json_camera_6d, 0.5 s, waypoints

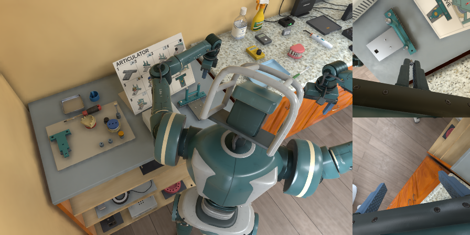R 551 -38 1072, -1 60 80, -97 -20 15, 110. L 146 -220 1345, -10 58 81, 28 -76 58, 9. Base. Camera 1119, 1 -60 -80
{"right": {"position": [0.551, -0.038, 1.072], "rotation": [-0.251, 0.774, -0.581, -0.968, -0.204, 0.146], "gripper": 0.110}, "left": {"position": [0.146, -0.220, 1.345], "rotation": [-0.954, -0.285, 0.089, 0.282, -0.761, 0.584], "gripper": 0.009}, "base": [0.000, 0.000, 0.000]}

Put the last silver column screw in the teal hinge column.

{"right": {"position": [0.551, -0.038, 1.071], "rotation": [-0.251, 0.774, -0.581, -0.968, -0.204, 0.146], "gripper": 0.110}, "left": {"position": [0.154, -0.160, 1.434], "rotation": [-0.953, -0.285, 0.103, 0.290, -0.766, 0.574], "gripper": 0.000}, "base": [0.000, 0.000, 0.000]}
